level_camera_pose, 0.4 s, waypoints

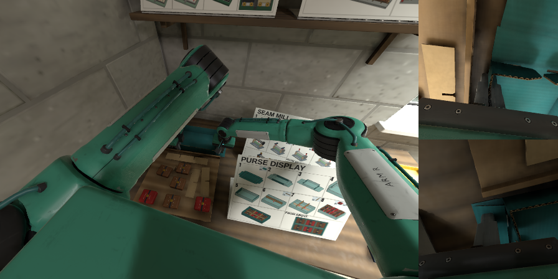R 71 647 480, -3 99 12, -97 -6 23, 0. L -179 650 509, 3 100 6, 22 -7 97, 2. Base. Head 17 49. Camera 1530, 0 75 66, 100 0 0
R518662370497599512403494523000 L455663377503600506522493597002 B500500500 E500500

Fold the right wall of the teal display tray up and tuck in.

R520657370494599512403491523000 L455663377501600506523494597000 E501500
